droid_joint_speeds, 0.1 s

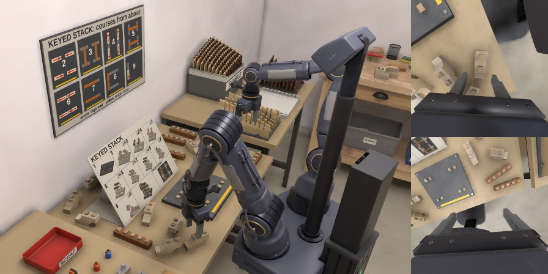R joints -9 12 9 99 -21 77 24, 407 -180 297, 0 0 -100, 0 -100 0, 110. L joints 12 16 4 138 -44 31 -76, 289 250 84, 0 0 -100, -96 29 0, 56. Torso joints 505. Base. Camera -399 1062 1105, 54 -66 -52, -75 -66 6

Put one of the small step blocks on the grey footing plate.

[0.00, 0.00, 0.00, 0.00, 0.00, 0.00, 0.00, 0.00, 0.03, 0.00, 0.00, 0.00, 0.00, -0.01, -0.07, 0.49, 0.000, 0.000, 0.000, 0.00]
